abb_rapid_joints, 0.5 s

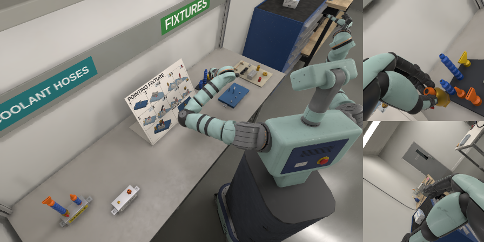R joints 72 37 7 127 114 136 -117, 502 -330 516, 98 9 17, 10 -99 -8, 81, tips 13 -10 103, 18 89 104, 3 90 105. L joints 56 53 -27 121 72 -122 110, 554 219 172, 28 -3 -96, -92 -29 -26, 8, tips 12 -28 104, 20 -48 106, 5 -49 105. Torso joints 222. Base. Camera -357 584 982, 61 -12 -78, -19 -98 0
T_ROB_R: MoveAbsJ [71.9,36.8,6.5,127.3,114.4,135.8,-117.4], vmax, fine, tool0;
T_ROB_R: g_MoveTo 80.6;
T_ROB_R: Set_thumb [12.6,-10.3,103.3];
T_ROB_R: Set_index [17.8,89.0,104.3];
T_ROB_R: Set_middle [3.4,89.6,105.3];
T_ROB_L: MoveAbsJ [56.2,52.7,-27.0,121.1,72.1,-122.2,110.2], vmax, fine, tool0;
T_ROB_L: g_MoveTo 8.1;
T_ROB_L: Set_thumb [12.3,-28.2,104.2];
T_ROB_L: Set_index [20.3,-48.4,105.6];
T_ROB_L: Set_middle [4.9,-49.4,104.8];
Set_torso [222.3];
Set_base [0.0,0.0,0.0];

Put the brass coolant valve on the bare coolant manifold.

T_ROB_R: MoveAbsJ [71.8,36.8,6.5,127.3,114.3,135.8,-117.4], vmax, fine, tool0;
T_ROB_L: MoveAbsJ [61.8,71.4,-29.8,139.8,95.4,-144.5,154.1], vmax, fine, tool0;
T_ROB_L: g_MoveTo 0.0;
T_ROB_L: Set_thumb [14.4,-40.8,100.1];
T_ROB_L: Set_index [18.4,-40.6,102.9];
T_ROB_L: Set_middle [4.7,-45.0,102.9];
